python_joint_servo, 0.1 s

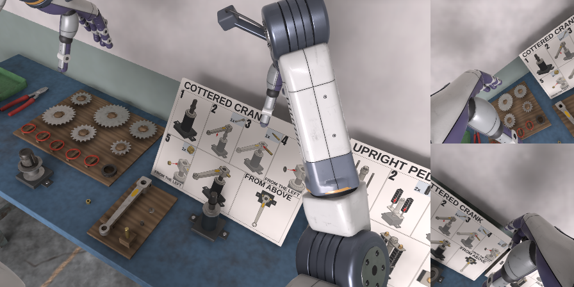R joints 96 12 -42 76 46 -115 40, 621 -90 404, 0 0 -100, 100 0 0, 71, tips 15 -12 123, 16 104 124, 6 44 81, -10 39 74, -21 38 76. L joints 99 47 -45 97 73 -115 38, 524 284 417, 0 0 -100, -100 0 0, 96, tips 15 12 123, 21 -106 124, 4 -106 125, -13 -107 122, -28 -104 102. Torso joints 630. Base. Camera 109 -196 775, 66 28 -70, 48 -87 10
right.servo_j([1.668, 0.209, -0.726, 1.324, 0.796, -2.010, 0.694])
right.gripper.move(0.071)
right.move_thumb(0.015, -0.012, 0.123)
right.move_index(0.016, 0.104, 0.124)
right.move_middle(0.006, 0.044, 0.081)
right.move_ring(-0.010, 0.039, 0.074)
right.move_little(-0.021, 0.038, 0.076)
left.servo_j([1.731, 0.826, -0.778, 1.694, 1.272, -2.010, 0.672])
left.gripper.move(0.096)
left.move_thumb(0.015, 0.012, 0.123)
left.move_index(0.021, -0.106, 0.124)
left.move_middle(0.004, -0.106, 0.125)
left.move_ring(-0.013, -0.107, 0.122)
left.move_little(-0.028, -0.104, 0.102)
torso.move(0.630)
base.move(0.000, 0.000, 0.000)

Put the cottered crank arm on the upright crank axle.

right.gripper.move(0.072)
right.move_index(0.016, 0.106, 0.124)
right.move_middle(0.006, 0.043, 0.075)
right.move_ring(-0.010, 0.039, 0.070)
right.move_little(-0.022, 0.039, 0.062)
